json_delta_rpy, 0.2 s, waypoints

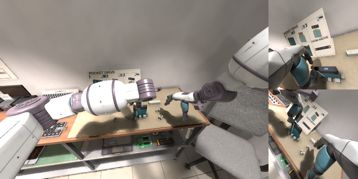R 492 -369 141, 0 0 -100, 97 23 0, 119, tips 21 -14 152, 30 130 154, 6 130 154. L 599 -126 131, 1 0 -100, -93 -36 0, 12, tips 24 -36 133, 26 -81 135, 9 -54 93. Camera 204 -24 588, 77 -21 -61, -26 -97 0

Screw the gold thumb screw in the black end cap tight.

{"right": {"position": {"x": -0.2, "y": 1.1, "z": 0.4}, "thumb": {"thumb_x": -0.1, "thumb_y": 0.1, "thumb_z": 0.0}, "index": {"index_x": 0.1, "index_y": -0.1, "index_z": 0.0}, "middle": {"middle_x": -0.1, "middle_y": -0.1, "middle_z": 0.0}}, "left": {"position": {"x": -0.9, "y": 1.1, "z": 0.8}, "rotation": {"roll": 0.5, "pitch": 0.4, "yaw": -0.2}, "thumb": {"thumb_x": 0.0, "thumb_y": -0.2, "thumb_z": -0.1}, "middle": {"middle_x": 0.0, "middle_y": -0.2, "middle_z": -0.3}}}
